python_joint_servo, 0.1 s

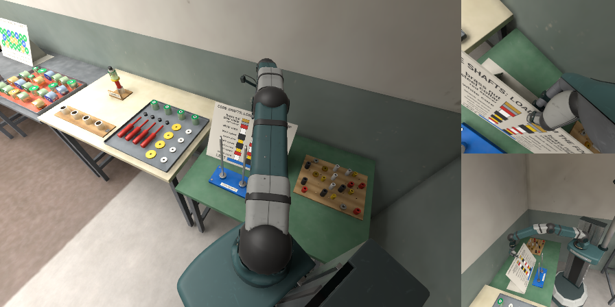R joints 42 65 45 70 21, 559 -408 968, -28 53 -80, 37 -71 -60, 0, tips 16 38 124, 22 50 126, 5 51 124. Torso joints 700. Base. Head -36 52. Camera 2 129 1645, 50 -36 -78, -58 -81 0
arm.servo_j([0.727, 1.141, 0.782, 1.218, 0.365])
arm.gripper.move(0.000)
arm.move_thumb(0.016, 0.038, 0.124)
arm.move_index(0.022, 0.050, 0.126)
arm.move_middle(0.005, 0.051, 0.124)
torso.move(0.700)
base.move(0.000, 0.000, 0.000)
head.move(-0.621, 0.902)

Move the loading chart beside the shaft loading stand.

arm.servo_j([0.727, 1.142, 0.781, 1.219, 0.364])
arm.move_thumb(0.016, 0.036, 0.124)
arm.move_index(0.022, 0.052, 0.126)
arm.move_middle(0.005, 0.053, 0.124)
